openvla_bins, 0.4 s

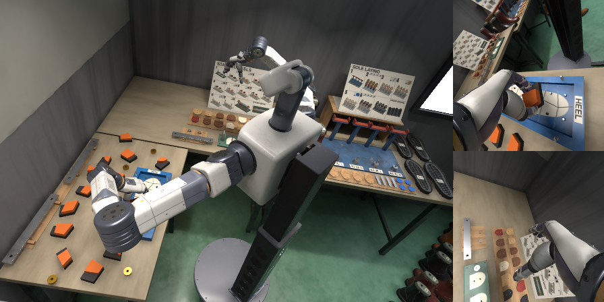R 34 -386 1431, -16 72 68, -70 -57 43, 96, tips 15 -12 123, 21 106 124, 4 106 125, -13 107 122, -28 104 102. L -362 206 1121, -16 71 68, -83 27 -48, 32, tips 15 -20 124, 24 -65 125, 7 -69 125, -10 -42 56, -22 -42 51. Camera 1066, 16 -72 -68

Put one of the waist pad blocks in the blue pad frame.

128 128 128 128 128 128 255 128 128 128 128 128 128 128 128 128 128 128 128 128 128 128 140 124 137 119 168 167 46 128 128 128 128 128 128 128 128 128 128 128 128 128 128 128
